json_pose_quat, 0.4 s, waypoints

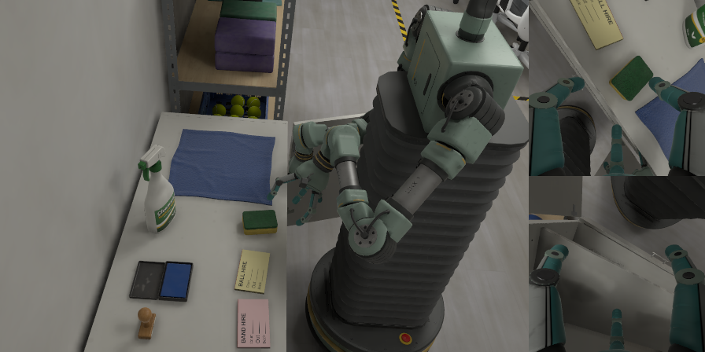R 378 -59 754, 0 0 -100, 0 100 0, 142, tips 0 -82 147, 71 41 147, -71 41 147. L 428 204 949, 49 23 -84, 87 -5 49, 102, tips 0 59 147, 51 -30 147, -51 -30 147. Camera 522 1120 1929, -1 -72 -69, -100 -4 6
{"right": {"position": [0.378, -0.059, 0.754], "rotation": [0.001, 0.000, -1.000, 0.001], "gripper": 0.142, "thumb": [0.000, -0.082, 0.147], "index": [0.071, 0.041, 0.147], "middle": [-0.071, 0.041, 0.147]}, "left": {"position": [0.428, 0.204, 0.949], "rotation": [0.096, 0.676, 0.682, 0.264], "gripper": 0.102, "thumb": [0.000, 0.059, 0.147], "index": [0.051, -0.030, 0.147], "middle": [-0.051, -0.030, 0.147]}}

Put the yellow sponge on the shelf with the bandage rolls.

{"right": {"rotation": [0.000, 0.000, -1.000, 0.000]}, "left": {"position": [0.519, 0.218, 0.954], "rotation": [0.188, 0.615, 0.733, 0.224], "gripper": 0.103, "index": [0.052, -0.030, 0.147]}}
